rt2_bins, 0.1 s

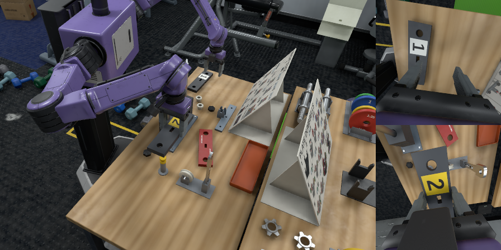R 437 -378 1009, 0 0 -100, 97 -25 0, 58. L 489 270 827, 0 0 -100, 95 -30 0, 72. Base. Camera 589 -991 1631, -12 71 -69, 98 21 5

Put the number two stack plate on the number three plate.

0 131 139 139 128 128 128 125 128 128 128 128 128 128 60 128 128 128
